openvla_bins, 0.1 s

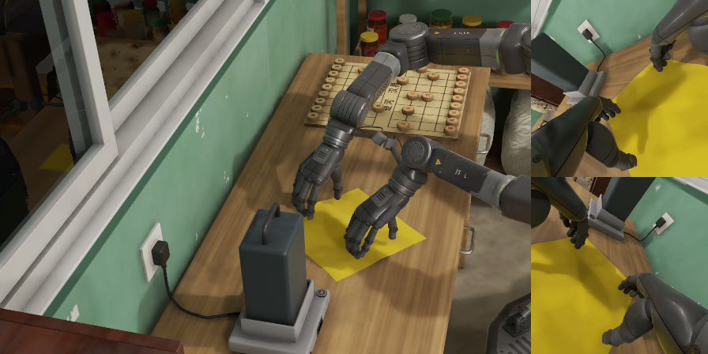R 130 60 1863, 4 83 56, -72 41 -56, 82, tips 15 -2 125, 21 96 126, 4 96 125, -13 96 121, -28 97 106. L 225 135 1743, 5 82 57, 92 -26 29, 81, tips 15 2 124, 21 -94 126, 4 -95 125, -13 -95 122, -27 -94 108. Camera 1153, -7 -82 -57

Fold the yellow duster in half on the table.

129 127 129 129 130 129 219 128 128 128 128 128 128 128 128 128 128 128 128 128 128 128 128 127 128 128 130 129 213 128 128 128 128 128 128 128 128 128 128 128 128 128 128 128
